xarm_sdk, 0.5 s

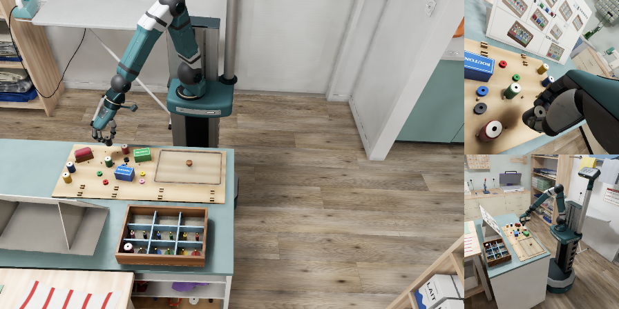R 404 -292 100, 0 0 -100, 74 -67 0, 21, tips 16 28 124, 21 63 126, 4 64 126. Base. Camera 1401 212 1133, -68 0 -73, -5 100 6
arm.set_servo_cartesian([403.6, -292.0, 100.3, 179.9, 0.0, 47.7])
arm.set_gripper_position(185)
arm.move_thumb(15.9, 27.8, 124.3)
arm.move_index(21.2, 63.0, 125.6)
arm.move_middle(4.3, 64.4, 125.8)
base.move(0.0, 0.0, 0.0)

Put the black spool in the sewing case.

arm.set_servo_cartesian([475.9, -253.8, 122.3, 179.9, 0.1, 56.7])
arm.set_gripper_position(55)
arm.move_thumb(15.9, 36.4, 122.3)
arm.move_index(20.9, 58.5, 124.3)
arm.move_middle(4.5, 61.2, 124.3)
